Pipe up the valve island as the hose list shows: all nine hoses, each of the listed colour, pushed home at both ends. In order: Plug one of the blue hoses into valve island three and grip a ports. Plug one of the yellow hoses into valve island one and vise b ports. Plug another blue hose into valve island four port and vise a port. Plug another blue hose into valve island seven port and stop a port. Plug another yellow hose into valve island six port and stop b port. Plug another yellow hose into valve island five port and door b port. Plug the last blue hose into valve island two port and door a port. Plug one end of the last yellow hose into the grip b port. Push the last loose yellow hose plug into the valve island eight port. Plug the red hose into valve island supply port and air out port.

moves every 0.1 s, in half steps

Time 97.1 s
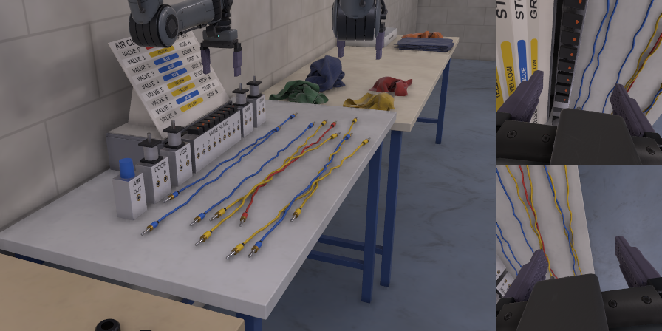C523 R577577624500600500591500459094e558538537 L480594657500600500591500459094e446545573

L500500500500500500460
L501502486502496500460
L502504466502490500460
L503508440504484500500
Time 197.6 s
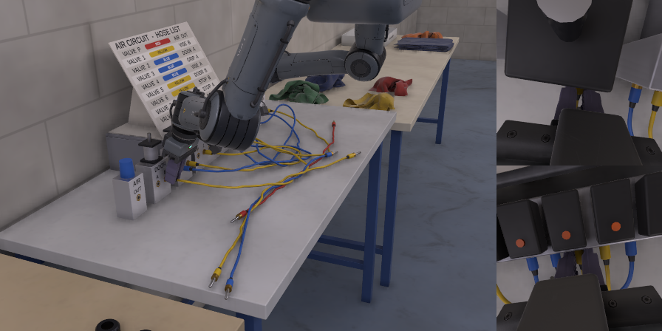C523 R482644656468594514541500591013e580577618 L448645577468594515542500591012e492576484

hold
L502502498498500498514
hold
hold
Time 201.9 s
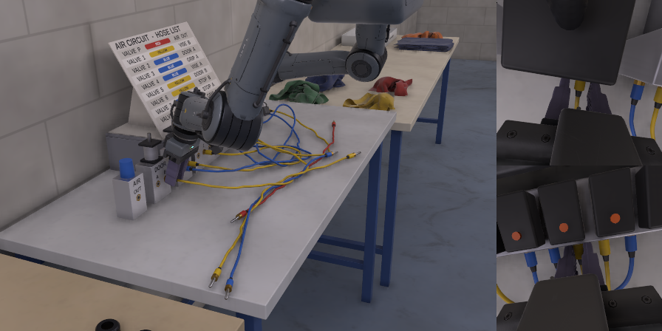C523 R484645655469594513541501591013e580577618 L449645576469594514542500591026e493576485

R502500500
R508500498
R510500497
R508500498
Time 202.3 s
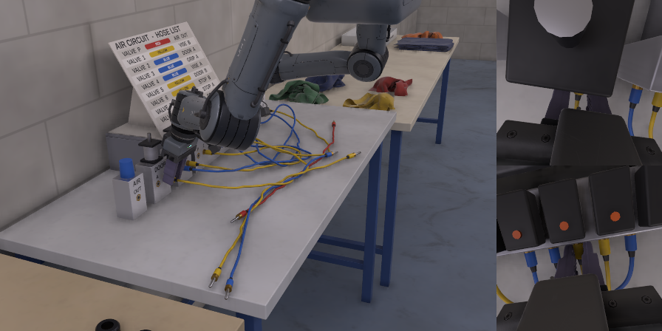C523 R484645655468594514541500591013e582577618 L447645576469594514542500591026e493576485

R506502500
R502502500
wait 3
R504502500500500498514
hold
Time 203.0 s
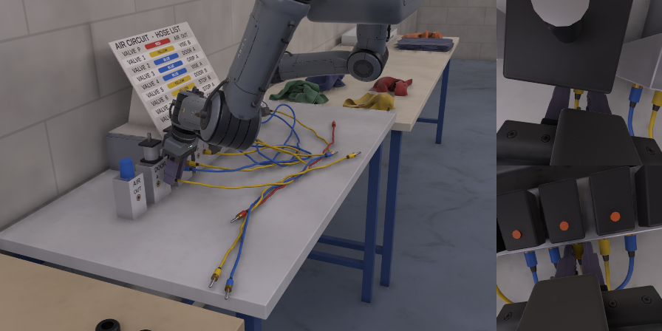C523 R484645655468594514541500591013e582577618 L448645576469594514542500591026e493576485

hold
hold
hold
L500500500
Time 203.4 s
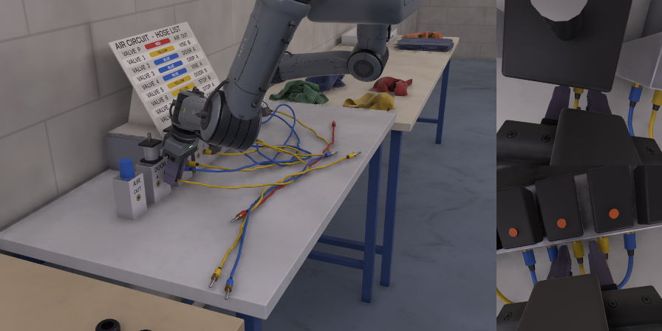C523 R484645655469594514541500591027e582577618 L448645576469594514542500591026e493576485

R502488500 L504490498
R508468496500502500500 L508470494500498500500
R522456493500510500500 L515456479500490500500
R536456492500524500500 L522454457500480500500
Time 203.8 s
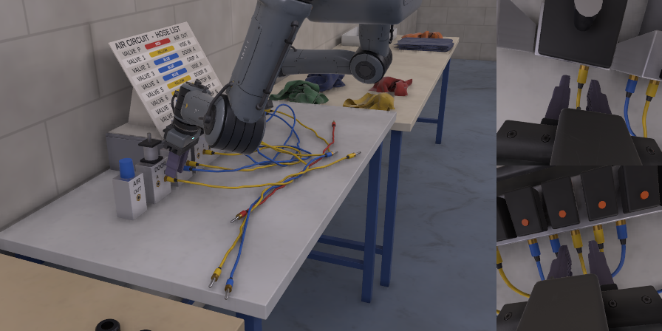C523 R487638655469594516547500588027e583578615 L450638573468594513537500593026e495577482

R546464491500534500500 L528464438500472500500
R547476489500536500500 L528476432500466500500
R548484491500538500500 L526484430500464500500
R548490493500538500500 L524490430498464500500
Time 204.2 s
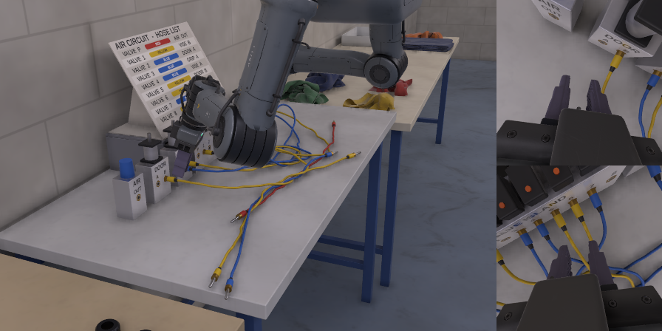C523 R498632652475594524570500572027e591580606 L457632558466594505512499599026e499578470

R550492491500538500503 L524494428498464500503
R550494491500538500500 L524496428500464500500
R550498491500538500500 L524498426500464500500
R550498491500538500500 L524498426498464500500
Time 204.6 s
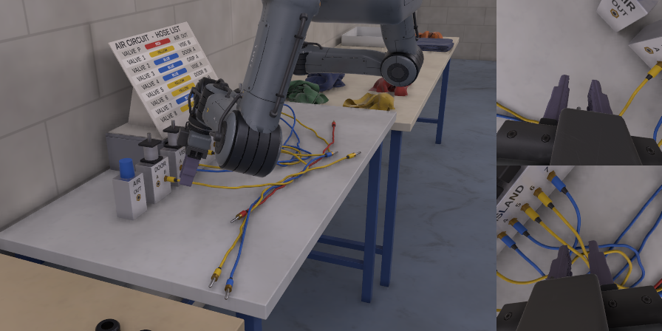C523 R509632650483594530587500549029e601578604 L462631542466594495484500599029e501577458

R552500491500536498500 L524500428498464500500
R552500491500536500500 L524502428500464500500
R552502491500538500500 L524502428500464500500
R552504491500538500500 L524502426500464500500e519488453
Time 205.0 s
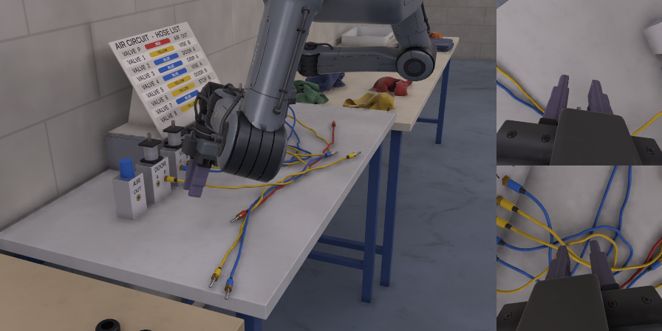C523 R521632648492594533598500521030e610575604 L467632526469594486458500591029e502574447

R550504491500538500500 L524504428500464500500e521488455
R551504489500538498500 L524506428498464500500e517484455
R551506489500538498500 L524506428498464500500e517482455
R550508491500538500500 L524506428500464500500e521482455
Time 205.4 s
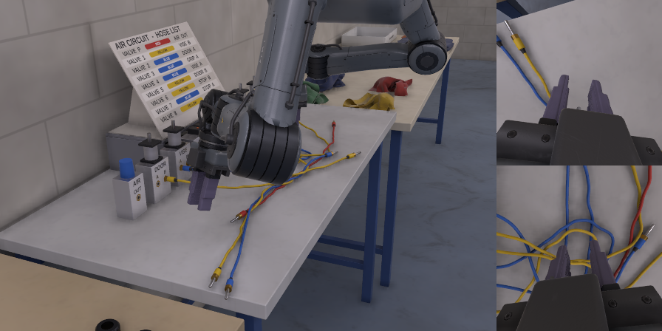C523 R532633646503594534600500492030e617571606 L473633510474594478434500575029e507571436

R551510489500538500500 L526510428500464500500e526482456
R551512487500538500500 L526512428500464498500e528480458
R547514489500536500500 L524512430500464500500e530480462
R548514491500536500500 L526516430498464500500e534480464
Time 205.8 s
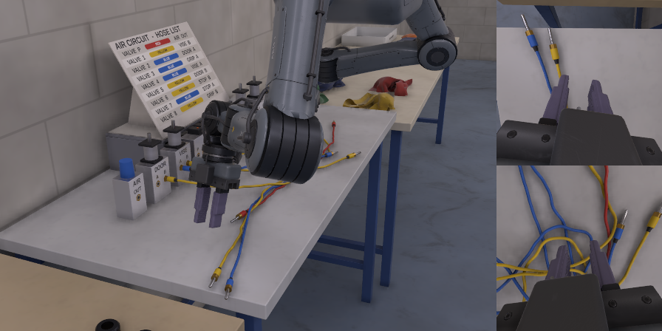C523 R543636644512594532593500464030e622568604 L478635494481594472416500554029e514567427

R547516489500538500500 L526518430498464500500
R547520489500538498500 L526520432500464500500
R545524489500538498500 L524524434500464500500
R543528489500538500500 L524530436500466500500
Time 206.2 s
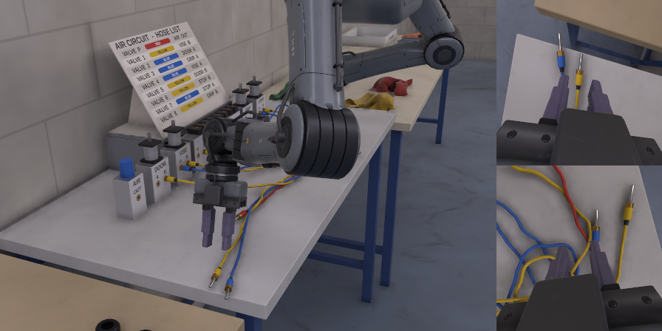C523 R554640641521594526579500438030e625567601 L484640479491594468404500529029e525563421

R539528490500536500500 L523530445500468500500
R533528490500534500500 L520526457498474500500
R524522495502524500500 L510520473498484500500
R510510497502510500500 L503510488
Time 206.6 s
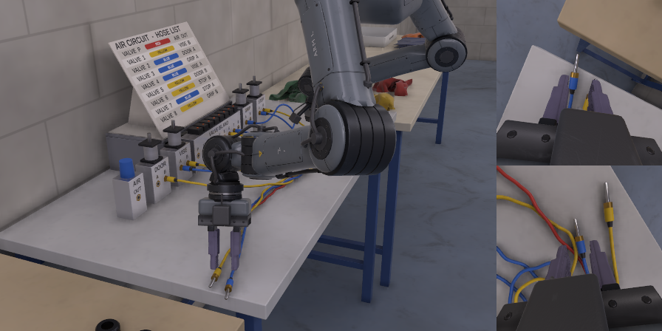C523 R560646639526594522564500423030e626567596 L487646471496594466401501512029e536563422

L500502498500498500500
hold
hold
R498514496494496504494 L506514506500500502500
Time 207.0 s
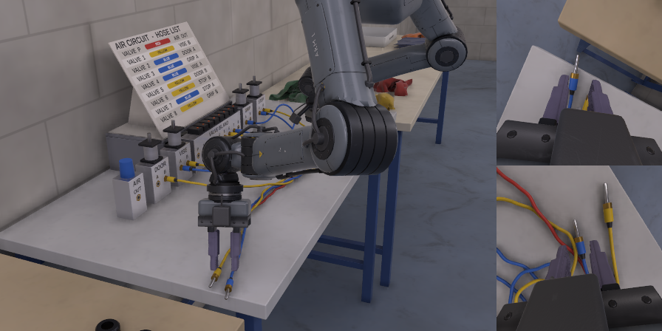C523 R560646639526594522564500423030e626567596 L487646471496594466401500512029e537563422

R498530494490492509500 L511528509500498502500
R500536492491492511500 L508534508
R498532496493494510500 L504536506500498500500
R498526498496496506500 L502530502
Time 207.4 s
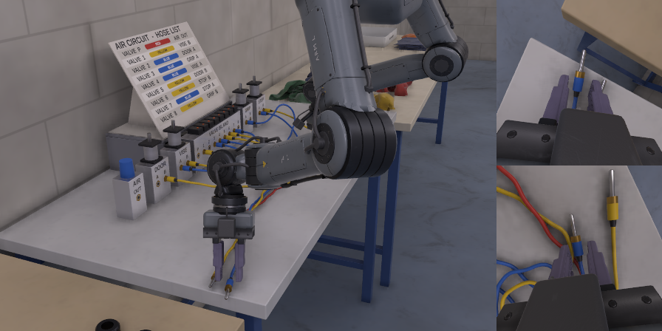C523 R559653638518597516568500426024e621570582 L489654473496594466401500510029e537566425

R500518500e498502500 L500520500
Re502500508 L500510500
R502510500
hold
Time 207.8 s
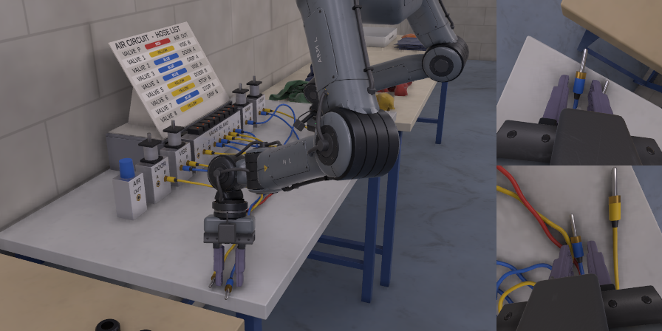C523 R559654638517597516568501427023e621571582 L489656473496594466401500510029e539567427

R502510500498500498477 L500500500500500502471
hold
L500500498500500500500
hold
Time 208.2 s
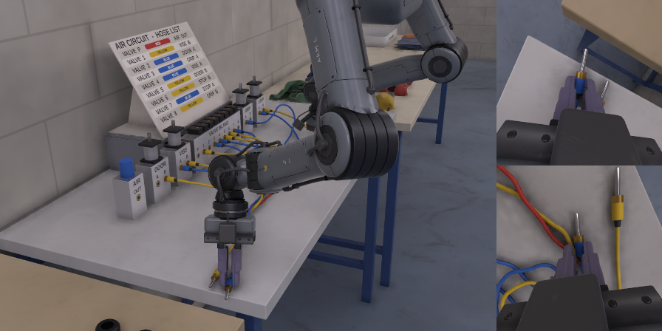C523 R559653639517597516568501427006e621571581 L489656473496594466401500510013e538567427

R506510494
R500502498500500500500
hold
hold
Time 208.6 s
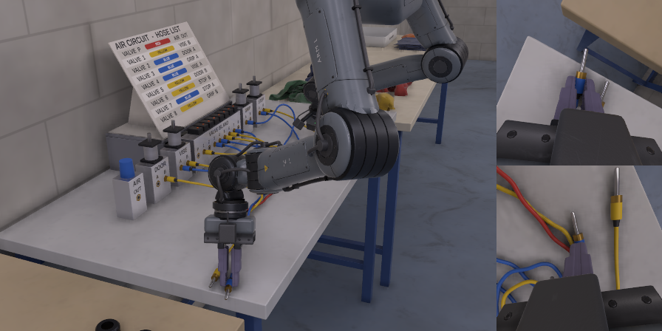C523 R559653639516597516568501427000e621571581 L489656472496594466401499510013e538567427

hold
hold
hold
R502498500500500498522
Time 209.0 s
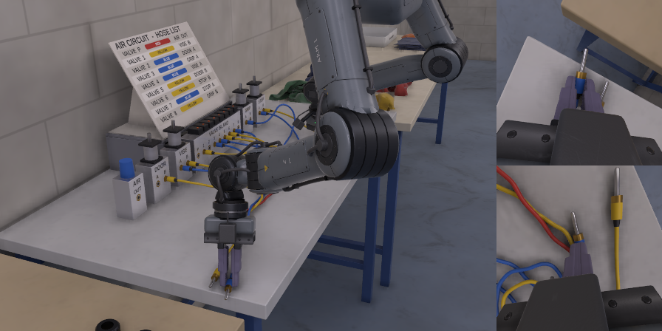C523 R559653639517597516568500427000e621571582 L489656472496594466401499510013e538567427

R506496502500502498500
R510496507
R517498509
R517500509
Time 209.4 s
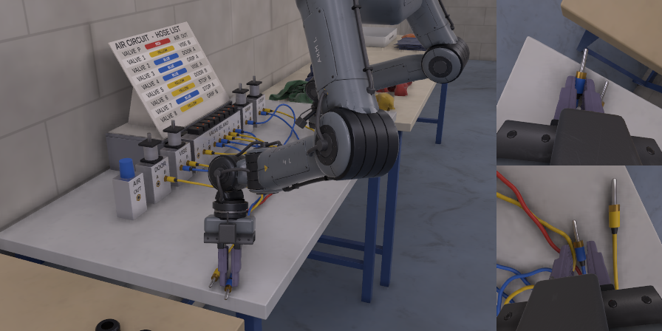C523 R562653640518597516568500426022e621571580 L489656472496594466401499510013e538567427

R512502507
R506504506
R502506502
R504504496
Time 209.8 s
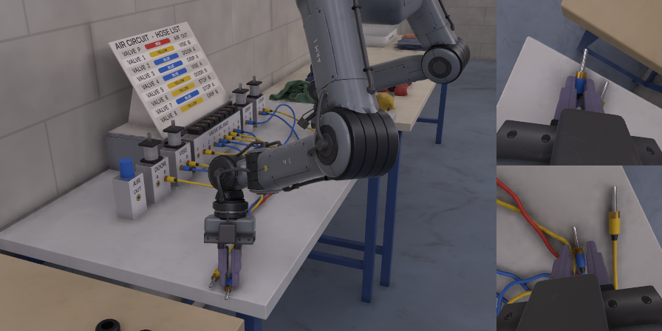C523 R563654641517597516568500426022e621571579 L489656472496594466401499510013e538567427

R508502492
R511502487
R511500487
R509500487
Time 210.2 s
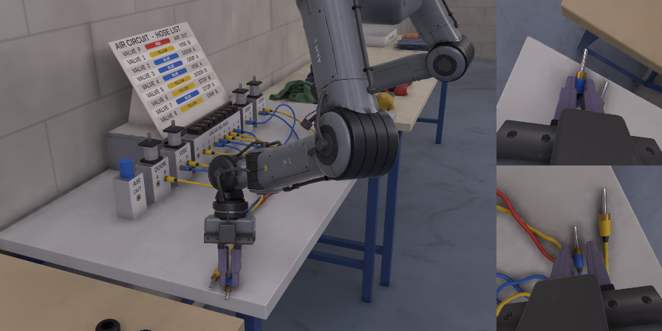C523 R565654638518597516568500426022e623569578 L489656472496594466401499510013e538567427

R505500490
R498496492
R488492493
R483490491
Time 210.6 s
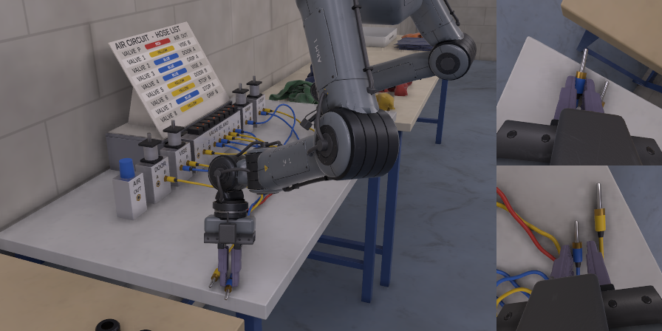C523 R564652636518597516568500426022e624568578 L489656472496594466401499510013e538567427

R483490489
R490494493
hold
hold
hold
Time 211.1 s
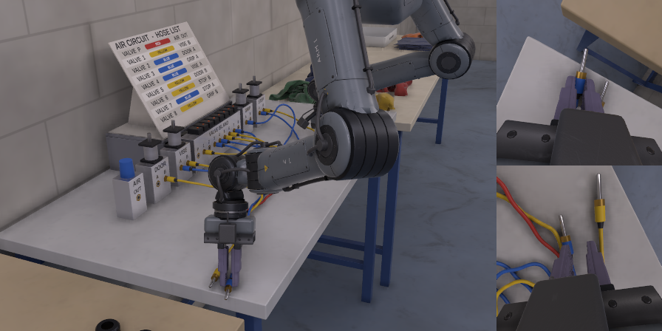C523 R562651635518597516568500426022e624568580 L489656472496594466401499510013e538567427

R501500510
R501500520
R502502526
R503504524
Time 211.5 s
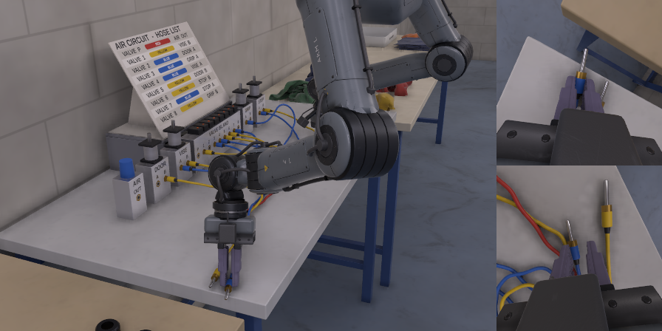C523 R562652639518597516568500426022e622570579 L489656472496594466401499510013e538567427

R503506516
R500510508
R500512500
R502508498
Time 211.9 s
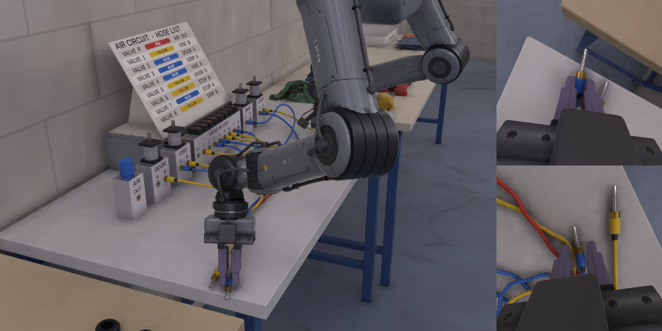C523 R563654641517597516568500426022e620571579 L489656472496594466401499510013e538567427

R506504494
R509502489
R511502487
R511502487
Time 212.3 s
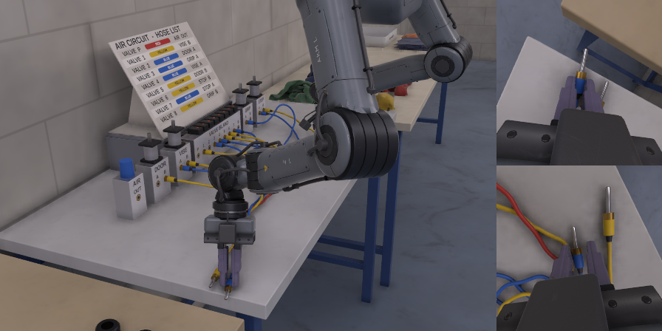C523 R564654639518597516568500426022e622570578 L489656472496594466401499510013e538567427

R507502490
R503504490
R495506488
R489506487
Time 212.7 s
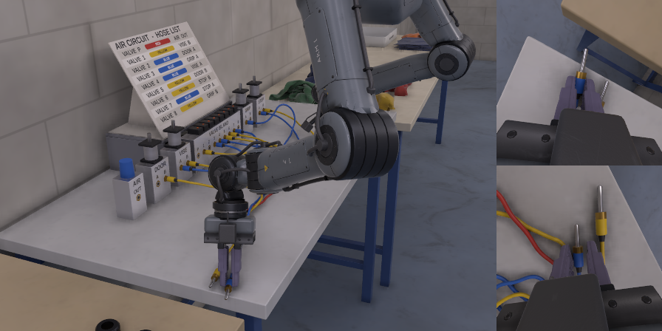C523 R565655637517597516568500426022e624569578 L489656472496594466401499510013e538567427

R487504487
R489506487
R491506490
hold
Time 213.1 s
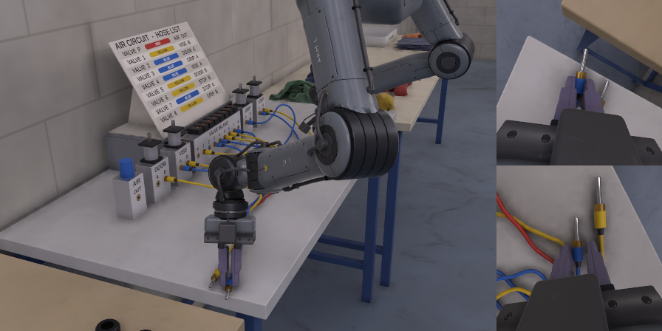C523 R563655636518597517567500426022e624569580 L489656473496594466401499510013e538567427

hold
hold
R494506494498510500500
R490506495498518500478
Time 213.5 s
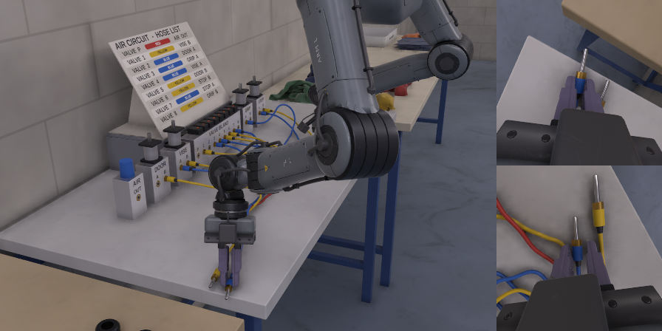C523 R563655635518597516563500423022e623569580 L489656473496594466401499510013e538567427

R490506497500514500500
hold
R496506498498500500500
hold
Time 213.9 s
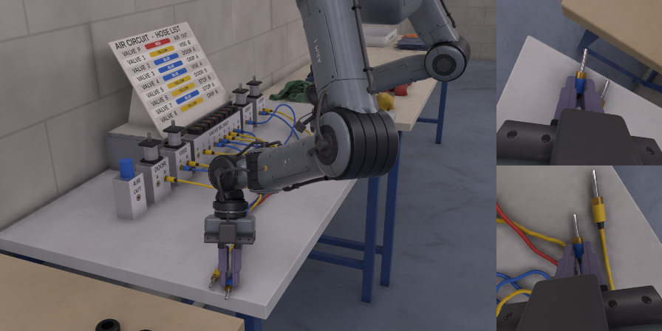C523 R562655635519597515560500420013e622570581 L489656473496594466401499510013e538567427

hold
hold
hold
R500484496500496500500 L500480498500502500500
R498460496500490500500 L498458500500508500500
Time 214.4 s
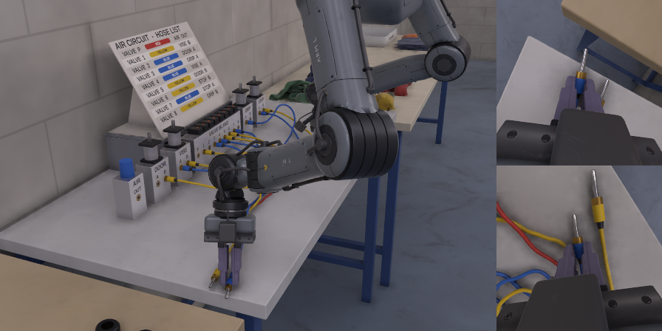C523 R562653635519597515561500421013e623570580 L489654473496594466401499511013e538566426

R488450499500478500500 L493446510500520500500
R480450503502466500500 L485444525500528500500
R472456506502462500500 L480450535500532498500
R468462504502462500500 L480458541500536498500
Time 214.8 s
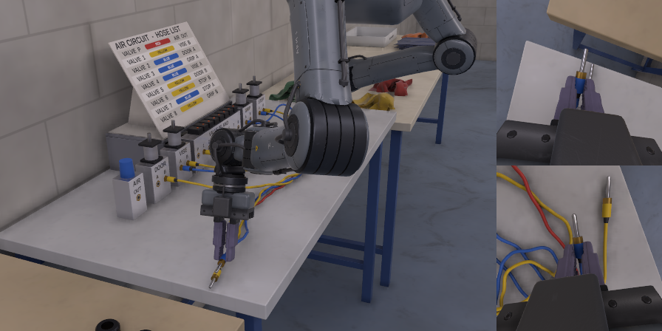C523 R558643635515597520577501437013e628566585 L486642477489594467405499530013e526561419

R460468502502464500500 L479466545500536500500
R456472503502462500500 L475472550500534500500
R454476503502462500500 L475476554500534498500
R456480503500462500500 L475478556500536500500
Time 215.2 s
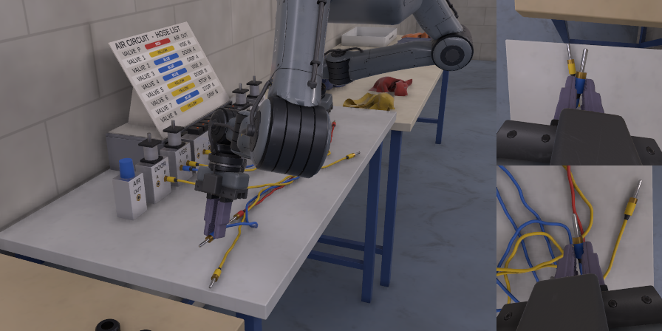C523 R549636636509596526592502462013e628566593 L481635488481594471416500555013e514562420

R452482501500462502500 L475480554502536500500
R450484499502464502500 L473482554502534500500
R452484503502464500500 L475486556500534498500
R450486505502462500500 L475488558500536500500
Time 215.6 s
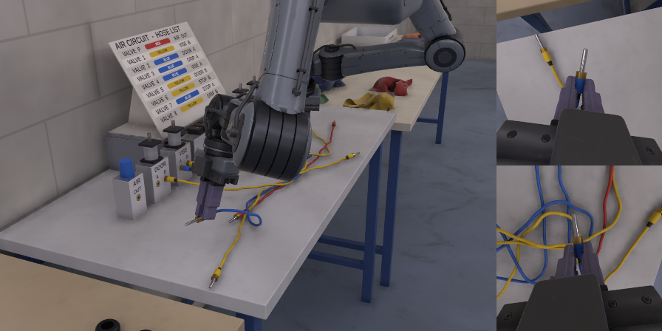C523 R538632637501596528599502490013e624568597 L476631500474594477434500575013e509565426

R448490499502462502500 L473488556500536500500
R450490499502462502500 L473490558502536500500
R450490503502462500500 L475492560502534500500
R448494499502464500500 L475494556500534500500
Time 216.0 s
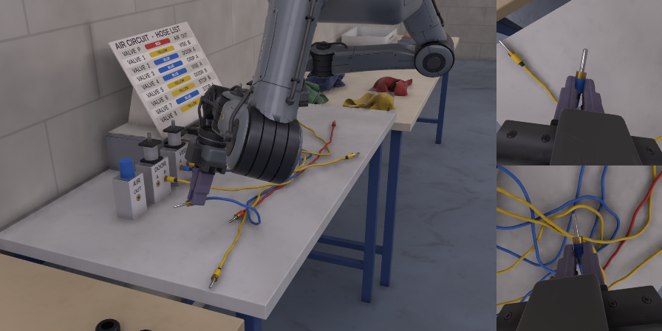C523 R527630637492595529598503519013e618572598 L470629513469594486457500590013e506569433

R448496499502464502500 L473496558500536500500
R450498501500462502500 L475500560500536500500
R450500499500462500500e460520496 L477502557500534500500
R448502497502462500500e461514512 L475504558502534500500
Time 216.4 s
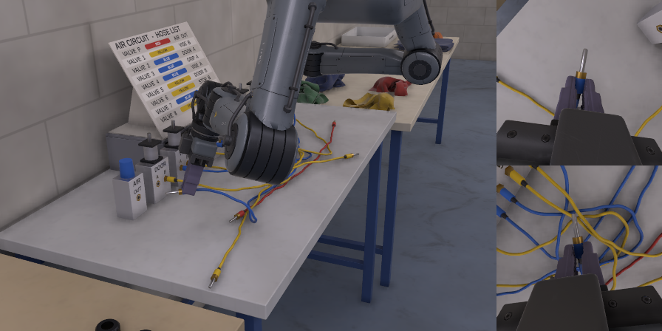C523 R515630636483595526589503546013e610576598 L464629525466594494483501599013e506573441

R450506503504462500500e463514510 L476508562502536500500
R450512499502464500500e462516502 L477512557500536500500
R450512497502464502500e463510512 L477514553500534500500
R452514499502462502500 L479518555502534500500
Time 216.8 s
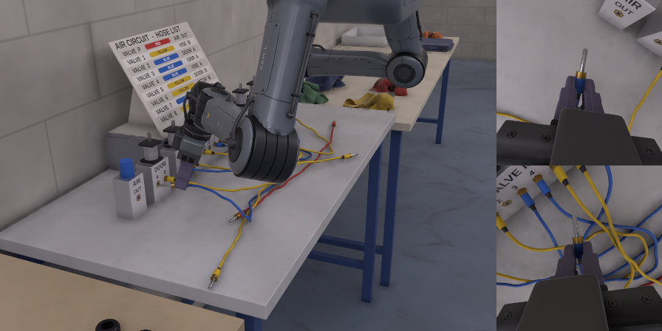C523 R504632636476594522572502570013e602578601 L459632538466594503511500599013e507577451

R456520499502462500500 L479522555502536500500
R456522497502462500500 L481524551500534500500
R460522496502466500500 L482524543500530500500
R468522498500470500500 L488522537500526500500
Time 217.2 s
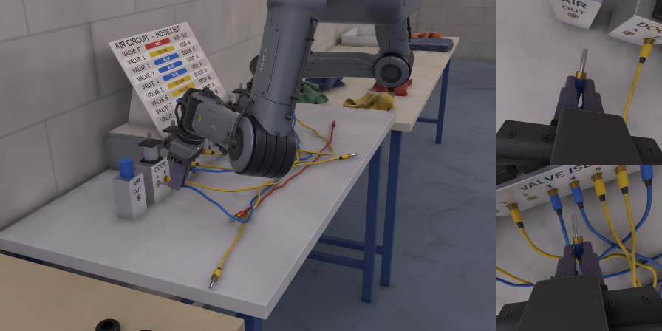C523 R494637636470594517549500587013e595579607 L455637549468594512536500593013e506579459

R482514499500482500500 L495512520500514500500
hold
L500500500
hold
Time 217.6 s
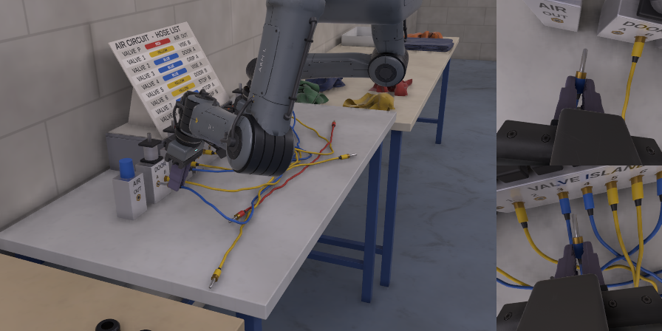C523 R492639635469594514542500591013e593579609 L454638552469594514542500591013e506579461

hold
R491502486 L505500514
R484504473 L510504527
R478506465500498500500 L510508541
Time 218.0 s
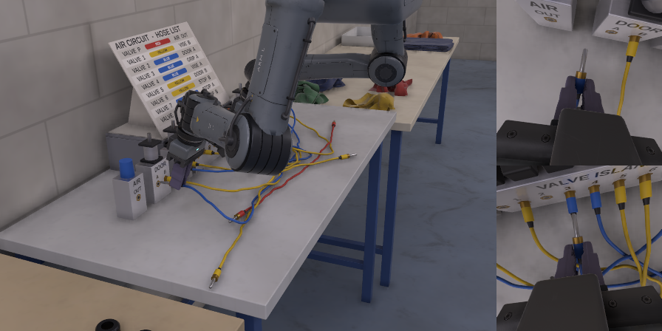C523 R490639632469594514542500591013e593579609 L455639555469594514541500591013e504579463

R474512461 L511514545
R472522474 L500522538
R471528492 L487528525
R474520504 L481522517
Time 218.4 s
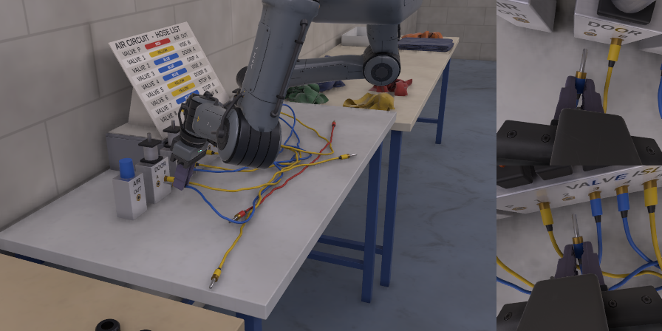C523 R484643627469594514541500591013e588579612 L455644563469594514541500591013e501579471

R476508507 L479510513e487496517
R480502509 L480502509
R480500509 L482498507
R484498509 L484498507502500500500
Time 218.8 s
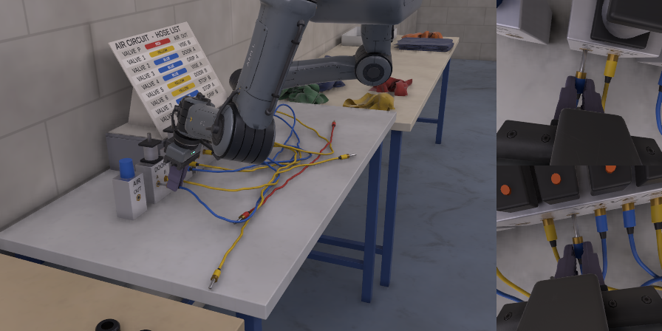C523 R479645629469594514541500591013e584579612 L450645565469594514541500591013e499578474

R484498507 L484498507
R482498509500500502500 L482498507
R482496509 L480496507500500502500
R479496511502500504500 L479496509
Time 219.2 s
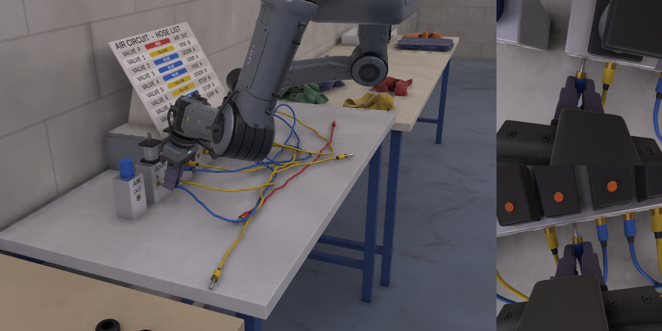C523 R477644630469594513541501591013e581579612 L448645566469594514542500591013e498578476

R473494514502502504500 L475496510502498502500
R473492514502502504500 L477494509502498504500
R471488514502502508500 L473492510
R465486518 L467490512504498506500
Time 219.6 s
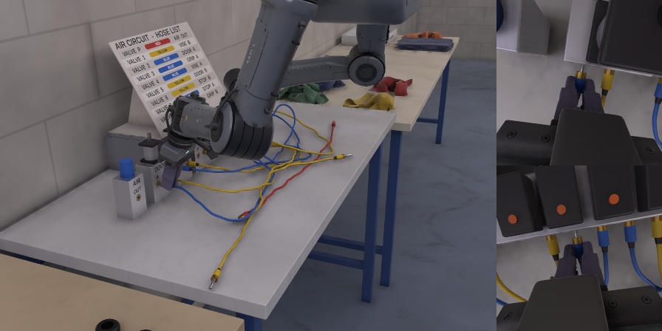C523 R476645631469594514541500591013e579579613 L447645567469594514542500591013e497578478

R457484521503500510500 L463488514
R451484523 L457486517504498506500
R457486521 L455486517
R465486518 L463486514
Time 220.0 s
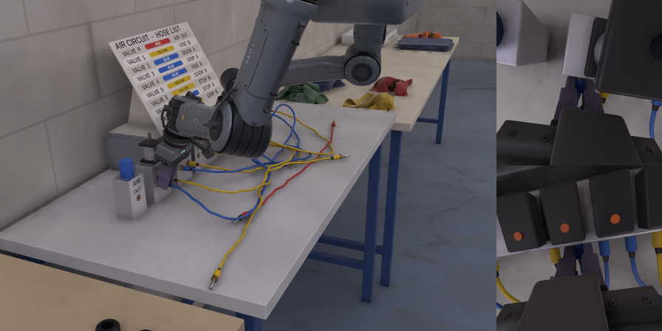C523 R473644632469594514541500591013e576579614 L444645568469594515541499591013e496577479

L459486514
L459486516
hold
hold
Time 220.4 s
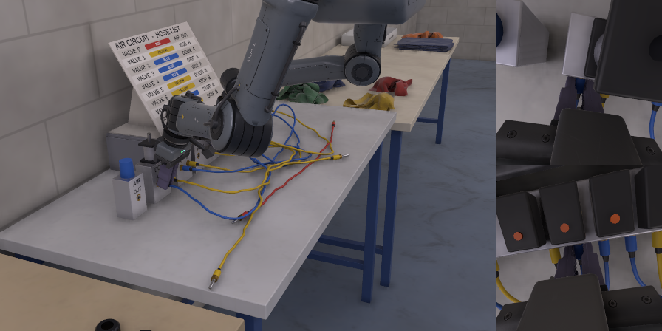C523 R473644632469594514541500591013e575579614 L444645568469594515541499591013e496577480

R479492509500502504500 L475492509502498504500
R492498502500500500500 L492498502500500502500
R502500498502500500500 L502500498500500502500
R510500495 L510500495
